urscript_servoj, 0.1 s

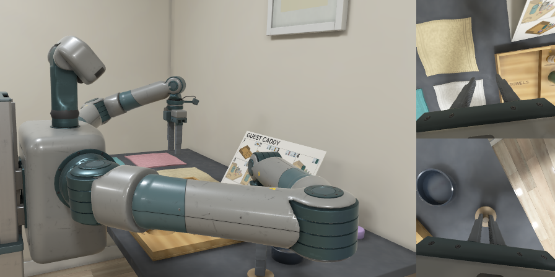R joints 95 56 -92 130 -87 90 -66, 462 -264 831, 0 0 -100, -64 -76 0, 17. L joints 103 66 -81 102 100 -110 37, 540 452 980, 0 1 -100, -1 -100 -1, 60. Torso joints 555. Base. Camera -102 -1007 1324, 47 86 -18, 88 -47 3
servoj([1.6534, 0.9839, -1.6071, 2.2755, -1.5213, 1.5660, -1.1502]) # right
rq_move(222) # right
servoj([1.8023, 1.1512, -1.4113, 1.7716, 1.7389, -1.9164, 0.6505]) # left
rq_move(136) # left
set_torso([0.555])
set_base([0.000, 0.000, 0.0000])

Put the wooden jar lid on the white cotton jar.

servoj([1.6575, 0.9833, -1.6049, 2.2735, -1.5142, 1.5699, -1.1514]) # right
rq_move(234) # right
set_base([0.000, 0.000, 0.0001])
